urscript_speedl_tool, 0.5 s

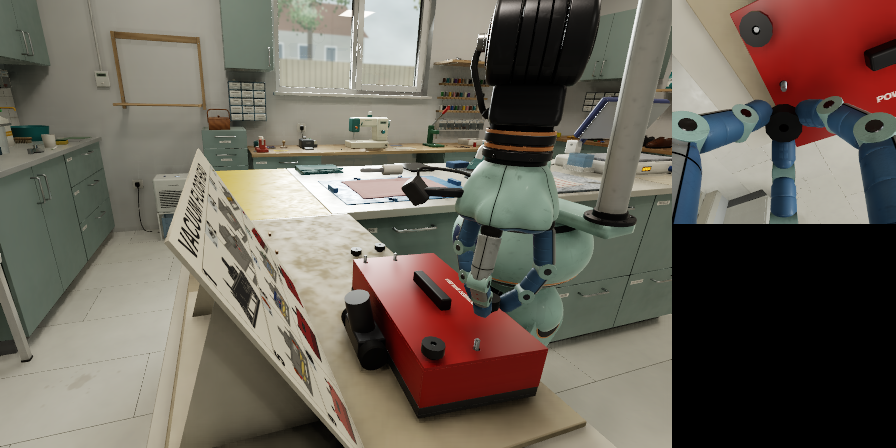R 171 199 339, 0 100 1, 63 -1 77, 19, tips 0 -18 146, 15 9 146, -15 8 146. Base. Camera 353, 1 33 94, 100 -2 0

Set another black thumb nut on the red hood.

speedl(in_tool([0.001, 0.000, 0.016, 0.01, 0.01, -0.01]), a=5)
rq_move(246)
set_thumb([0.000, 0.000, 0.000])
set_index([0.000, 0.000, 0.000])
set_middle([0.000, 0.000, 0.000])
set_base([0.000, 0.000, 0.000])
